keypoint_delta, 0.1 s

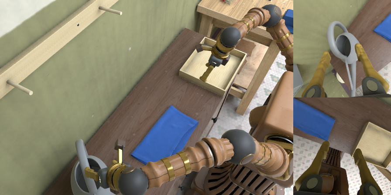R 275 848 774, -20 98 8, 42 1 91, 70. L -116 787 312, -47 75 46, 87 30 39, 70. Camera 1106, 2 80 60, 100 -2 0

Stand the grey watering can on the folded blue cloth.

R500500500500501500500501500 L481493484497495506497488512
